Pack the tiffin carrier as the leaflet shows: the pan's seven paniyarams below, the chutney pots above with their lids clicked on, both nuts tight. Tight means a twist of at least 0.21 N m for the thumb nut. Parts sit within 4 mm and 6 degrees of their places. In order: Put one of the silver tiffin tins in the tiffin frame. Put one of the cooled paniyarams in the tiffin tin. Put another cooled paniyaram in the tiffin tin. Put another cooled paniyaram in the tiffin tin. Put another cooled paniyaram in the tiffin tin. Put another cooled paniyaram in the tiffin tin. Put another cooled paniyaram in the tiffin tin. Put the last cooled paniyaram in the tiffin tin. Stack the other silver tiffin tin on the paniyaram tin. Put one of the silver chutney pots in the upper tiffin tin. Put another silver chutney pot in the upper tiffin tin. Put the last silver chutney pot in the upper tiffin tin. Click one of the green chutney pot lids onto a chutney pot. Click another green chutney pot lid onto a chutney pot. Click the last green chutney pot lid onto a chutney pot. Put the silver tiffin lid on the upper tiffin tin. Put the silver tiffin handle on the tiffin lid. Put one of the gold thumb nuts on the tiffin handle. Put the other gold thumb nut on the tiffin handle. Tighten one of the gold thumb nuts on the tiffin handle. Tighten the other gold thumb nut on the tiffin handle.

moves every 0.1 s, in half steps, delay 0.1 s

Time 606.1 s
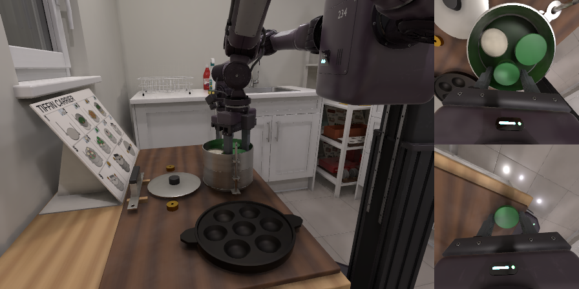C518 R507580493500600500576500565054e557476535 L513560404501600500567500574061e520455340

R504494497 L503494499
R503480499500500500493 L501482498
R501460498500500500504 L501468498
R500434491502498501500 L503460499
R500414482502494501500 L502460496
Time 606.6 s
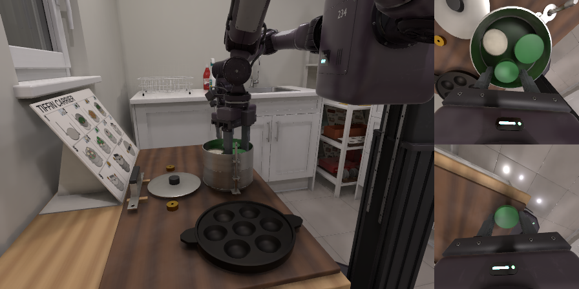C518 R507576493500600499576500565054e559475536 L513557404500600500567500574061e521453339

R497406458500486500500 L495466493500496500500
R495412432501480498500e460452477 L484472487500490500489
R491430408501472498500e436436458 L464484474500480500500
R487446394501468498500e426436443 L443496462500470500500
R488458388500466500500e425442432 L426504451500460500500
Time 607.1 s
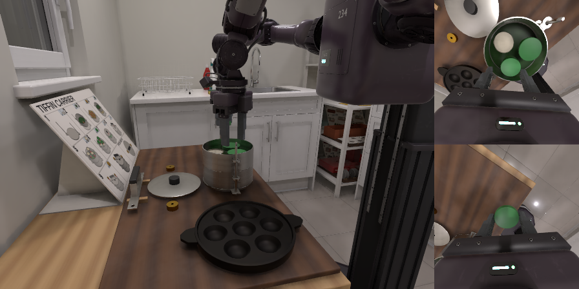C518 R505553479500600500565500576054e553464532 L509548402500600500561500579061e524449335

R489462386500464500500e431442424 L416506445502454501500
R489462386498464499500e437450418 L410508442499450502500
R489460386498464499500e442462416 L409508441499450502500
R491460387500464500500e447470412 L409508441499450502500
R491462387500464500500e458462404 L412508443500452500500
